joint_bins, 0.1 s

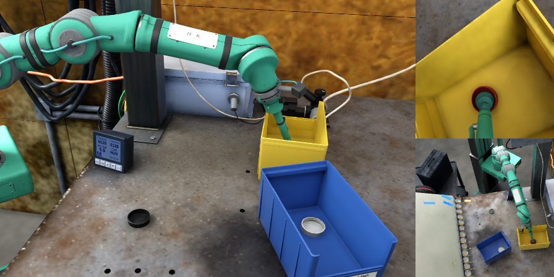R joints 37 54 7 41 -153 -63 43, 774 -490 915, 42 -14 -90, -85 -40 -33, 40. Torso joints 504. Camera 90 -1052 1473, 50 70 -51, 82 -58 1

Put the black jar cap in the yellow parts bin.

128 125 129 131 127 129 128 255 128
